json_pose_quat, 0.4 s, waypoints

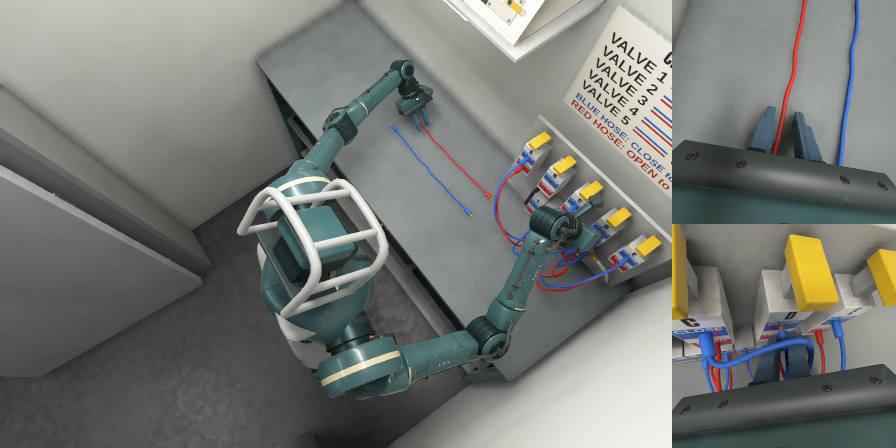R 681 -119 281, 69 -18 -70, 20 -88 43, 11. L 517 472 18, 14 -57 -81, -97 -24 -1, 22. Base. Camera 104 -274 1393, 1 36 -93, 93 -34 -12
{"right": {"position": [0.681, -0.119, 0.281], "rotation": [0.169, 0.905, 0.177, 0.349], "gripper": 0.011}, "left": {"position": [0.517, 0.472, 0.018], "rotation": [0.188, 0.747, -0.589, 0.243], "gripper": 0.022}, "base": [0.000, 0.000, 0.000]}

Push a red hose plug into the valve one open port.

{"right": {"position": [0.686, -0.120, 0.282], "rotation": [0.170, 0.902, 0.174, 0.357], "gripper": 0.000}, "left": {"position": [0.525, 0.449, 0.044], "rotation": [0.188, 0.748, -0.589, 0.243]}}
